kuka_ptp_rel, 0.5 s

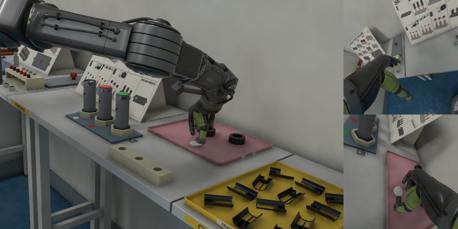R joints 56 84 -75 81 123 -47 -61, 435 -488 21, 0 0 -100, 77 64 0, 26, tips 17 18 106, 17 75 108, 6 43 74, -10 40 66, -21 39 59. L joints 87 67 -77 140 61 -85 72, 390 215 182, 0 -1 -100, -100 0 0, 96, tips 15 12 123, 21 -106 124, 4 -106 125, -13 -107 122, -28 -104 102. Torso joints 383. Base. Camera -523 -881 422, 85 42 -31, 46 -88 7

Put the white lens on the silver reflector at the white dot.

R: PTP_REL {A1 -1.68, A2 -1.30, A3 -0.31, A4 -1.99, A5 1.54, A6 1.24, A7 -2.50}
R: GRIP(14.1)
R: SET_thumb({thumb_x 1.1, thumb_y 10.0, thumb_z 0.1})
R: SET_index({index_x 0.0, index_y -4.9, index_z 0.0})
